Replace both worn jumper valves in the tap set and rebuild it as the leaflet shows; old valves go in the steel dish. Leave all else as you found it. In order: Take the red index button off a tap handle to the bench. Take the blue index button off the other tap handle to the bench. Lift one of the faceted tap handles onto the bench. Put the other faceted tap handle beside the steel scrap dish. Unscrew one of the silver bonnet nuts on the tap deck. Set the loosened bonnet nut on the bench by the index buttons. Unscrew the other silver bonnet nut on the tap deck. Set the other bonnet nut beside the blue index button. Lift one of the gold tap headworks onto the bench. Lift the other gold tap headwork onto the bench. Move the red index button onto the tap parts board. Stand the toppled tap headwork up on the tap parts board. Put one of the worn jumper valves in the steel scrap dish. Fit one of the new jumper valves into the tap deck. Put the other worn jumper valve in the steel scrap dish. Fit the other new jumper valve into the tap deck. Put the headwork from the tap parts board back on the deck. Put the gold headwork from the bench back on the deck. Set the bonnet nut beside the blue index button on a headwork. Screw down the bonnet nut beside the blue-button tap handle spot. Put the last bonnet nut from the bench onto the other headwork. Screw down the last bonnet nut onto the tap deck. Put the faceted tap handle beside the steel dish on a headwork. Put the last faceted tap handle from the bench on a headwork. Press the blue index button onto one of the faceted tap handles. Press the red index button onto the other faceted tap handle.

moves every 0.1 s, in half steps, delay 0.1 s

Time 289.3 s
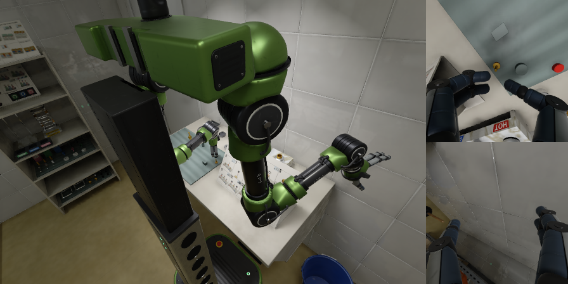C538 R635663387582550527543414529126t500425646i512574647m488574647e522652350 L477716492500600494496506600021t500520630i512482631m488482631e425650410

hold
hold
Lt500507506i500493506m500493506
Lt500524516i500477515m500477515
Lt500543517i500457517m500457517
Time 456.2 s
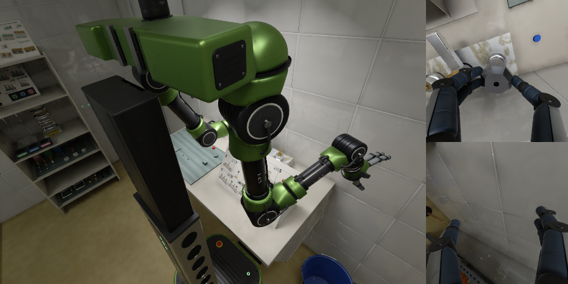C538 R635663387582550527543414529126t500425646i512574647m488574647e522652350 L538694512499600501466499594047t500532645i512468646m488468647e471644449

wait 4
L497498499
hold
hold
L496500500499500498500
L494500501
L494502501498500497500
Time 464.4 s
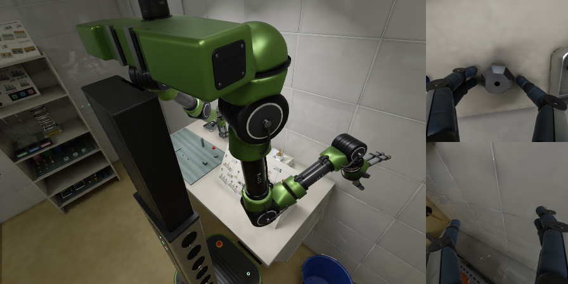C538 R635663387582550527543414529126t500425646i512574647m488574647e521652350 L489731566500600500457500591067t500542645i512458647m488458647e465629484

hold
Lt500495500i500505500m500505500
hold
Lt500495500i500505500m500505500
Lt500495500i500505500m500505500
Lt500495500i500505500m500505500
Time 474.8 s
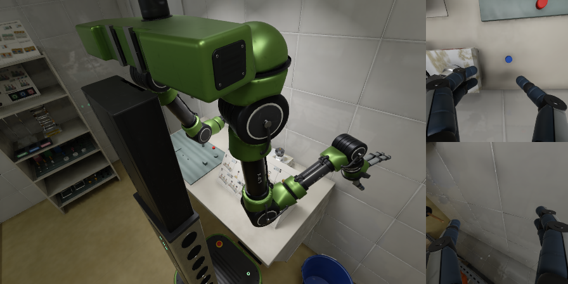C538 R635663387582550527543414529126t500425646i512574647m488574647e522652350 L513706533502600495443505582067t500543645i512458646m488458647e464644456

L476612519502488499500
L487578505
L496542500
hold
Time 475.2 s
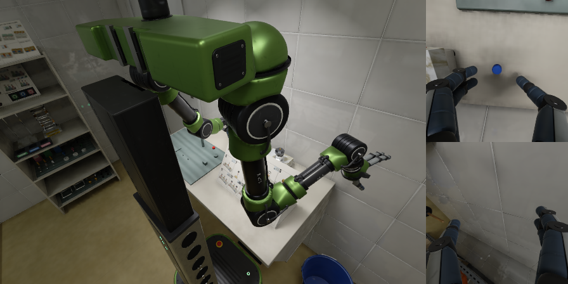C538 R635663387582550527543414529126t500425646i512574647m488574647e522652350 L508724537503600495436506577067t500543645i512458646m488458647e466642462

hold
hold
hold
hold
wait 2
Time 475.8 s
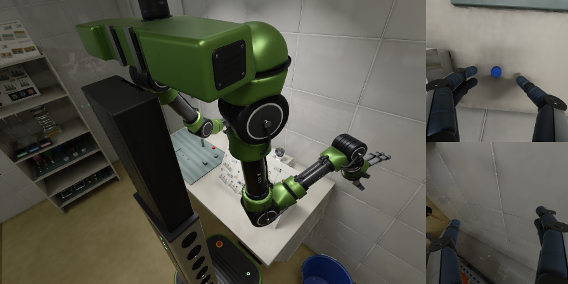C538 R635663387582550527543414529126t500425646i512574647m488574647e522652350 L508726537503600496436505576067t500543645i512458646m488458647e466642462

hold
L499500498
hold
hold
L499498498
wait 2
L499510498t500491500i500508500m500508500
L499524498t500488500i500512500m500512500
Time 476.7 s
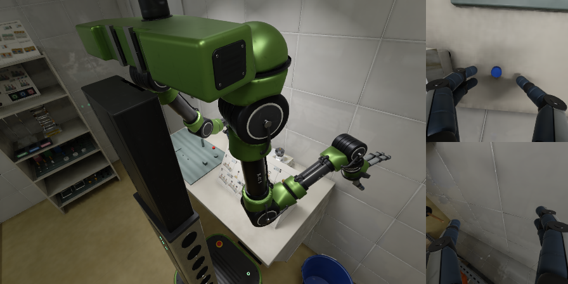C538 R635663387582550527543414529126t500425646i512574647m488574647e522652350 L508727537503600496436505576067t500542645i512458646m488458647e466642462

L499530498t500488500i500512500m500512500
L499530498t500489500i500512500m500512500
L499520498t500497500i500502500m500502500
Lt500498500i500502500m500503500
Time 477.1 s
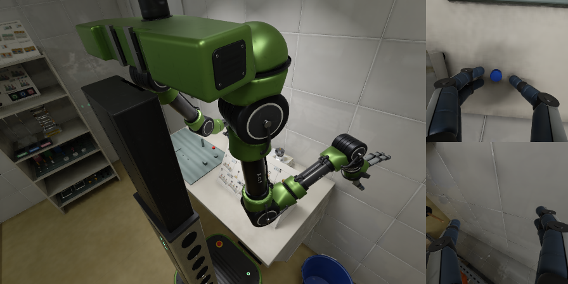C538 R635663387582550527543414529126t500425646i512574647m488574647e522652350 L508731537503600496436505576040t500529645i512472647m488472647e468640464

Lt500498500i500502500m500502500
Lt500494499i500506499m500506499
Lt500490497i500508498m500508498
Lt500489497i500509498m500509498
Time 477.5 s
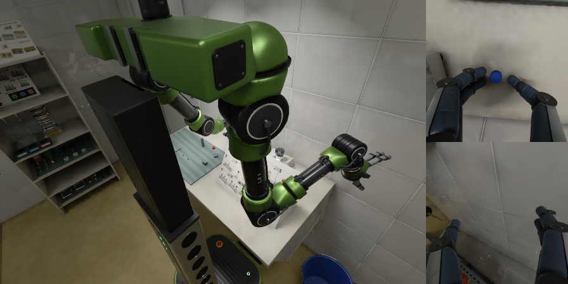C538 R635663387582550527543414529126t500425646i512574647m488574647e522652350 L508732537503600496436505576033t500525645i512475646m488475646e468640464

Lt500499501i500502501m500502501
Lt500501502i500502501m500502501
Lt500500502i500502501m500502501
Lt500498501i500504500m500504500
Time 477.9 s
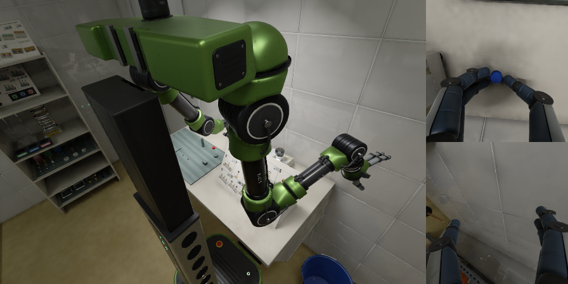C538 R635663387582550527543414529126t500425646i512574647m488574647e522652350 L508732537503600496436505576023t500520644i512480646m488480646e468640464

Lt500497501i500504500m500504500
Lt500497500i500504500m500504500
Lt500496500i500504500m500504500
Lt500495500i500504500m500504500
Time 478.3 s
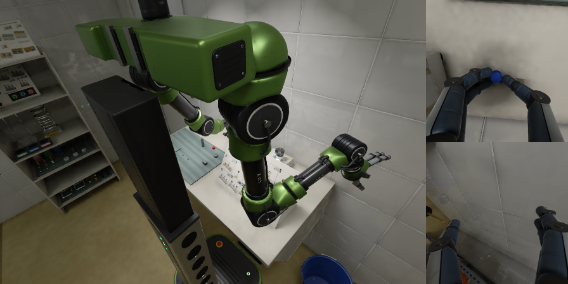C538 R635663387582550527543414529126t500425646i512574647m488574647e522652350 L508732537503600496436505576016t500517645i512484646m488484646e468640464

Lt500501500i500499500m500499500
Lt500495498i500504499m500504499
Lt500490496i500508497m500508497
Lt500486494i500512496m500512496
L499496498
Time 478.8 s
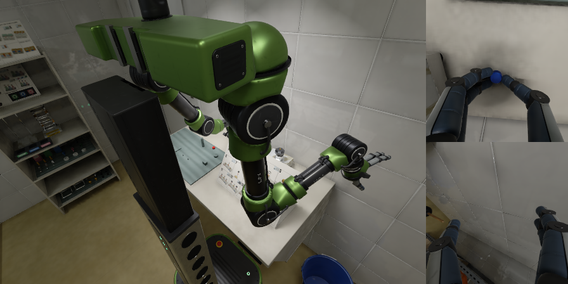C538 R635663387582550527543414529126t500425646i512574647m488574647e522652350 L508732537503600496436505576013t500516645i512485646m488486646e468640464

L499478498t500487495i500512496m500511496
L501452497
L505414492502502499500
L514384485500506500500
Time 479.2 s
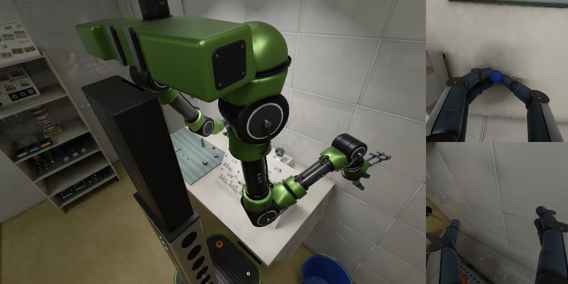C538 R635663387582550527543414529126t500425646i512574647m488574647e522652350 L508730537503600496436505576012t500515644i512485646m488487646e467641463

L528368469500512500500
L544366453500516500500
L560376436500522500500
L573388424500526500500
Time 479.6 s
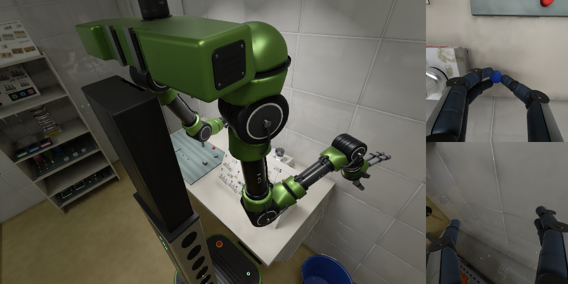C538 R635663387582550527543414529126t500425646i512574647m488574647e521652350 L512712534503600496439505579011t500515644i512486646m488487646e464644457

L585402412498530501500
L592416405498534501500
L598428399498536501500
L602440397499538498500
